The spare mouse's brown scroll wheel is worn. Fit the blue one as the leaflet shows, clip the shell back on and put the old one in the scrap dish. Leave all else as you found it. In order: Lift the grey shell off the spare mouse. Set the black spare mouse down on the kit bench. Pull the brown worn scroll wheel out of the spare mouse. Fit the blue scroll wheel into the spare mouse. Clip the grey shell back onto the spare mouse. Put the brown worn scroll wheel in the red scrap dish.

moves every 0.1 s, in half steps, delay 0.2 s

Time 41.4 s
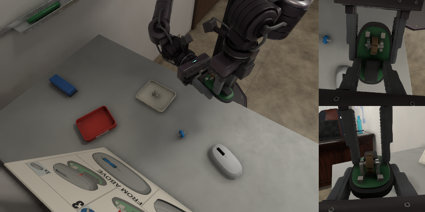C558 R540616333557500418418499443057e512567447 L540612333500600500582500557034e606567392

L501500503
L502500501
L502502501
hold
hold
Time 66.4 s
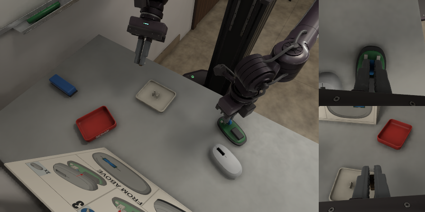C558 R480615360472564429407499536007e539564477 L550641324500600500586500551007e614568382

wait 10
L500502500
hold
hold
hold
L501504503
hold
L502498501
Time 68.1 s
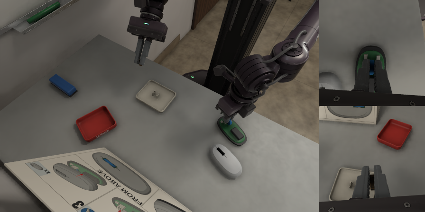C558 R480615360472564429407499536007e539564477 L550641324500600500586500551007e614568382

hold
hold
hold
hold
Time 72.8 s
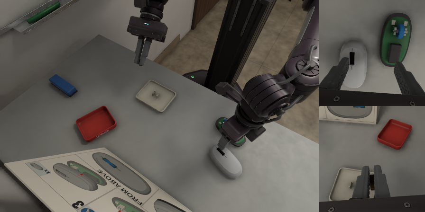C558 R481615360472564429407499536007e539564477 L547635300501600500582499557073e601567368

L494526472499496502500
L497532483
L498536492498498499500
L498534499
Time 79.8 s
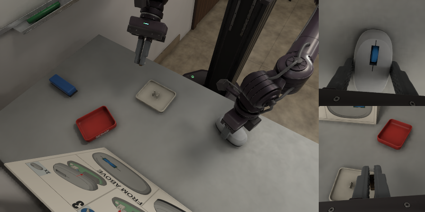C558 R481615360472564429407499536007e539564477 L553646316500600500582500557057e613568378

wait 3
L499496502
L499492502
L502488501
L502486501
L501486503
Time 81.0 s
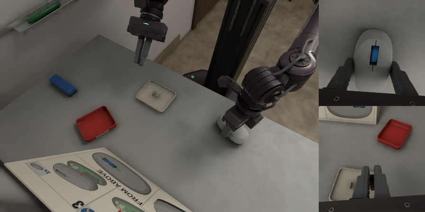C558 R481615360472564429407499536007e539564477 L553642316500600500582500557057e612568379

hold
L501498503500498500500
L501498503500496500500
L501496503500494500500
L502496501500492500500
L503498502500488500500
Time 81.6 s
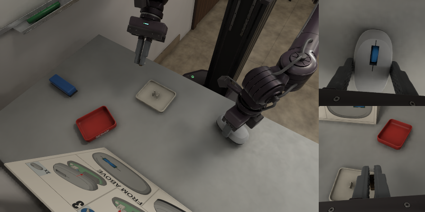C558 R481615360472564429407499536007e539564477 L553642316500600500581500559057e612568380

L502498504500484500500
L502496504500480500500
L503494502500478500500
L503496502500474500500
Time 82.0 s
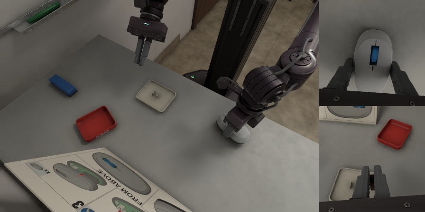C558 R481615360472564429407499536007e539564477 L554642316500600500574500567057e612568381

L503496502500472500500
L505496503500472500500
L504496505500470500500
L504498505498470499500
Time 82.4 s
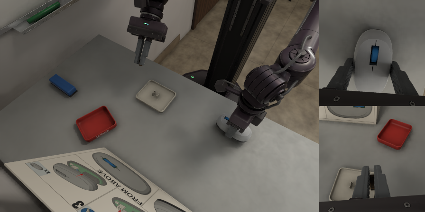C558 R480615360472564429407499536007e539564477 L554641316500600500557500582057e611568383

L505498503498472499500
L504496501500472500500
L503496502500470500500
L505498503500470500500
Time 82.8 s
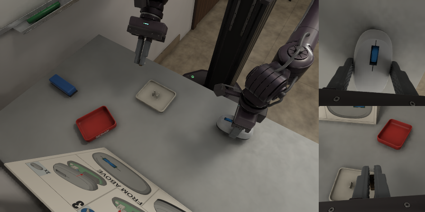C558 R481615360472564429407499536007e539564477 L555641317500600500539500592057e611568385

L505500503500472500500
L505498503500472500500
L505498503500470500500
L505498503500470500500
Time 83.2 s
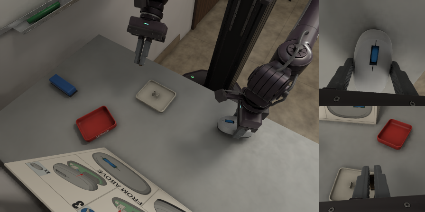C558 R480615360472564429407499536007e539564477 L556641317500600500518500598057e611568387

L503498502500470500500
L503498502500472500500
L505498503498472499500
L505498503498470499500
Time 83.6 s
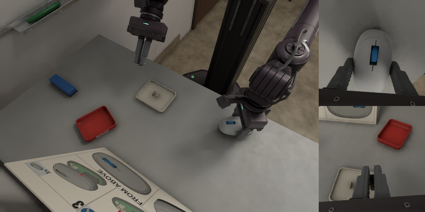C558 R481615360472564429407499536007e539564477 L557641317500600501495499600057e610568388

L503500502500470500500
L503500502500472500500
L503500502500472500500
L504500505500470500500
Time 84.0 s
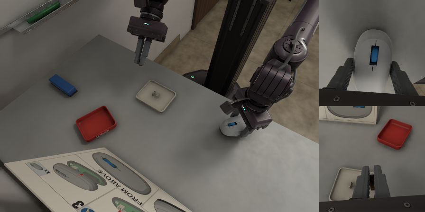C558 R481615360472564429407499536007e539564477 L558641317500600500472500596057e610568389

L504502505500470500500
L505502503500472500500
L505502503500470500500
L503502502500470500500
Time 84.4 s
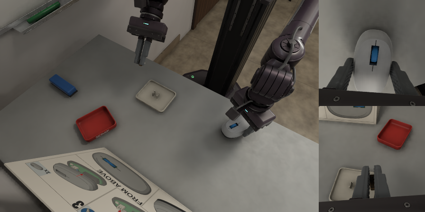C558 R480615360472564429407499536007e539564477 L558642318500600500452500587057e609568390

L503502502498472499500
L503502502498472499500
L505502503500472500500
L503502502500474500500
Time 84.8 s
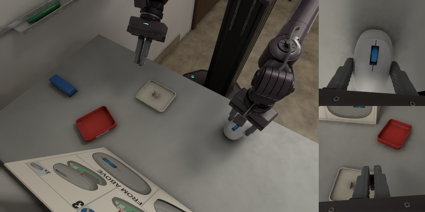C558 R480615360472564429407499536007e539564477 L559643318501600500431500573057e608568391

L503502502500476500500
L503502502500480500500
L503502502500482500500
L503502502500486500500
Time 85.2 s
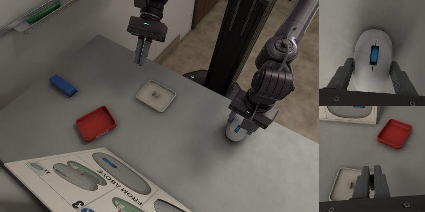C558 R480615360472564429407499536007e539564477 L560644318500600500420500560057e607568392

L502500501499490502500
L502500501499492502500
hold
hold
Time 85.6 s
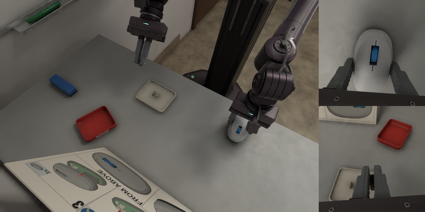C558 R480615360472564429407499536007e539564477 L560644318500600500414500552057e606567393

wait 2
L502500501
L502502501
L499502502
L499502502
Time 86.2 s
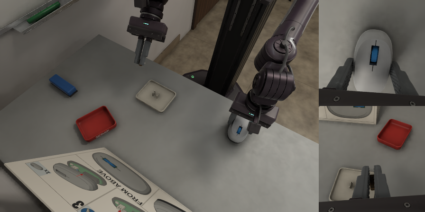C558 R480615360472564429407499536007e539564477 L561645318500600500414500551057e606567393

L502502501
hold
L502500501
hold
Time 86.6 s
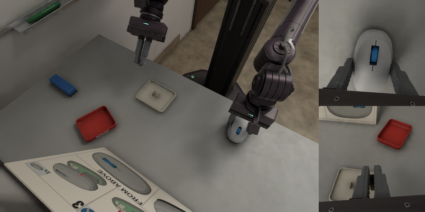C558 R480615360472564429407499536007e539564477 L561646318500600500414500551057e605567393

L499500502
L499502502
hold
L502498501
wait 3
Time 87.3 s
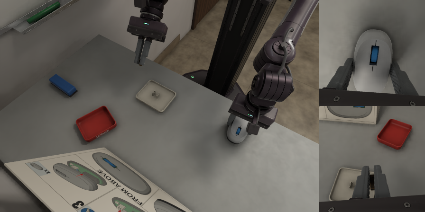C558 R480615360472564429407499536007e539564477 L560646318500600500414500551057e605567392

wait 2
L501500503500500500540
L501500503500498500540
L502498501500498500540
L500498500500500500540
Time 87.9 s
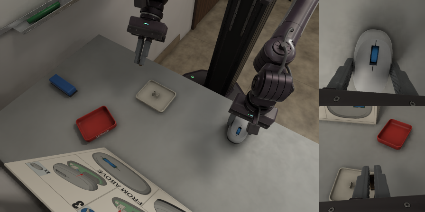C558 R481615360472564429407499536007e539564477 L560646319500600500414500551057e605567393

L500500500498500499540
L501500503498500499527
hold
hold
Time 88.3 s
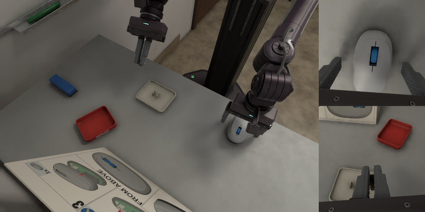C558 R480615360472564429407499536007e539564477 L560646319500600500414500550101e606567392

L500498500
hold
hold
hold
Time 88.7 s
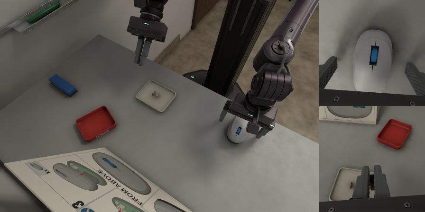C558 R480615360472564429407499536007e539564477 L560646318500600500414500550110e606567392

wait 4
Le507500497
hold
L502494501e509500497
L501488503
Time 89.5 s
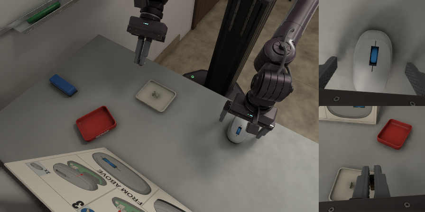C558 R480615360472564429407499536007e539564477 L560646318501600500414501550110e607567392

L501478503
L502470501
L502458501
L503448502
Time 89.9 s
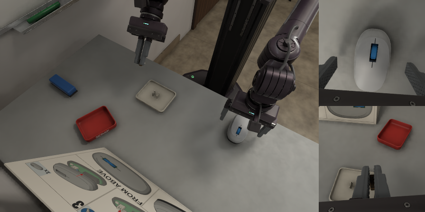C558 R480615360472564429407499536007e539564477 L560641318500600500414500550110e609567392

L504442501
L506438502
L506442502
L507452500
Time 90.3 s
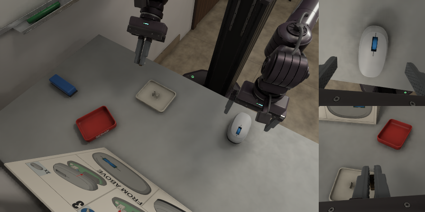C558 R480615360472564429407499536007e539564477 L561627318500600499414500550110e613567392

L506466499
L504476501
L501486503
L501494503
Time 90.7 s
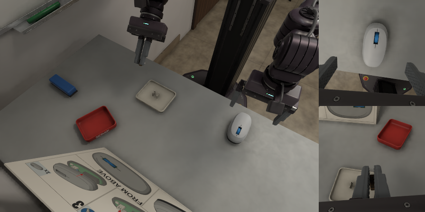C558 R480615360472564429407499536007e539564477 L562620318500600500414500550110e615567391

hold
hold
R498500499500504500500
R495502497501508498500
R490504493501514498500
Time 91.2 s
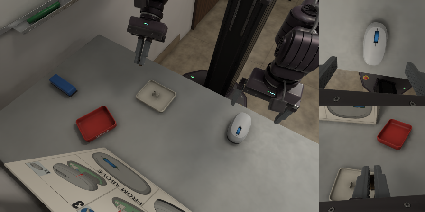C558 R480615360472564429407499536007e539564477 L562620318500600500414500550110e615567391

R484506492503518499500
R483506489504522498500
R483506489504524498500
R483508489504522498500
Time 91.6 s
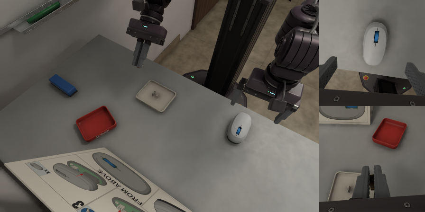C558 R478616358465566434412500547007e541565471 L562620318500600500414500550110e615567391

R482506488504522498500
R480506490504524498500
R482508491504524498500e488506464
R482508491503522499500e475508469
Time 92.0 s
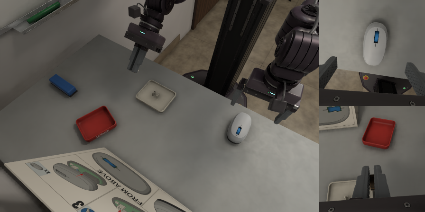C558 R474618355455569443421500562007e542566462 L562620318500600500414500550110e615567391

R484506492503520499500
R487504494501516498500e485502471
R492502497501510498500
Re488502492
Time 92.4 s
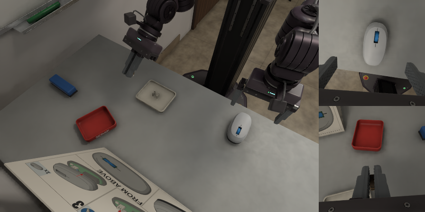C558 R470620352448570452432500573007e538567456 L562620318500600500414500550110e615567391

hold
hold
hold
R495500497
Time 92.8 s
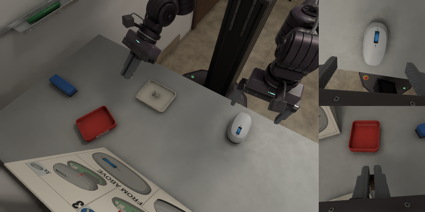C558 R469620352446571454434500575007e537567455 L562620318500600500414500550110e615567391

R488502490
R480504480501498498500
R472506470501496498500
R466510464501494498500
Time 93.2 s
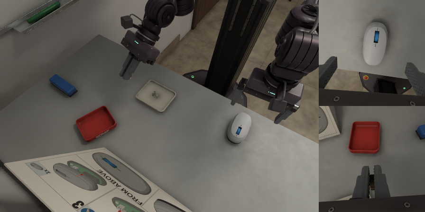C558 R467621350447571454434499575007e535567452 L562620318500600500414500550110e615567391

R463514462501494498500e451500468
R464518464501494498500e442500472
R463520466501494498500
R465520465499492497500
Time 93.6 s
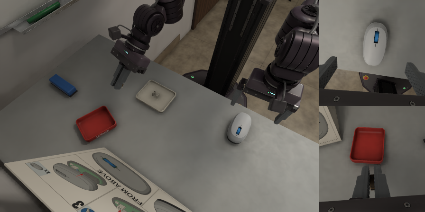C558 R459624340450572453431499572007e525567445 L562620318500600500414500550110e615567391

R466520464499492497500
R468522465501494498500
R469524463501494498500
R469528463501494498500
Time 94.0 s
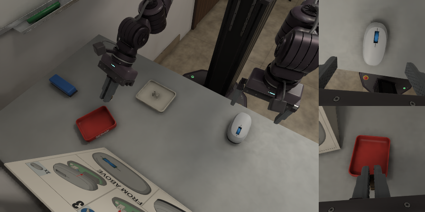C558 R451630332453573451427500568007e517565436 L562620318500600500414500550110e615567391

R473532468501494498500
R478536479501494498500
R486536488
R493526496
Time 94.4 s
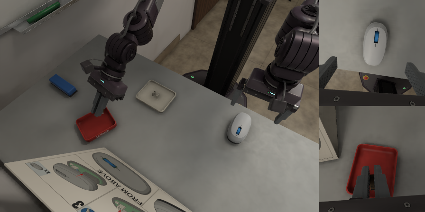C558 R445637324456574449424500565007e508559425 L562620318500600500414500550110e615567391

R500516500
R501506503
hold
hold
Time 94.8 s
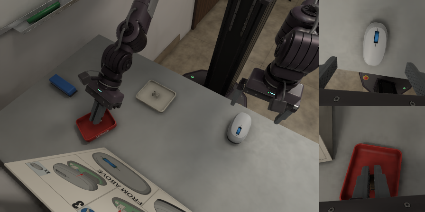C558 R444642323457575449424500565007e505556420 L562620318500600500414500550110e615567391

hold
R501500503
R501502503
R501502503
R501502503
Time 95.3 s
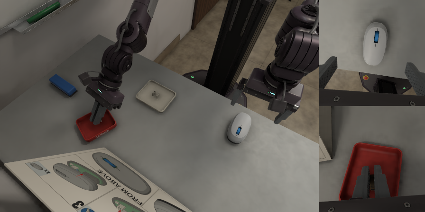C558 R444643323457574449424500565007e505556420 L562620318500600500414500550110e615567391

R501502503
R501502503
hold
R502500504
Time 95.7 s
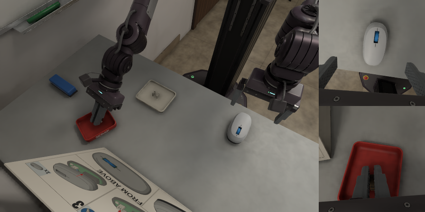C558 R443644323457574449424500565007e504555419 L562620318500600500414500550110e615567391

R502500504
R502502504
R501498503
hold
hold
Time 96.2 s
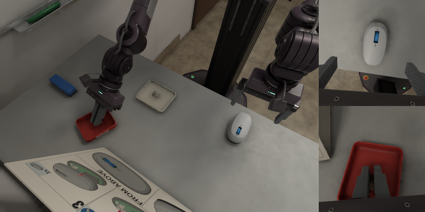C558 R443644323457574449424500565007e504554418 L562620318500600500414500550110e615567391

hold
hold
hold
R502498504500500500524
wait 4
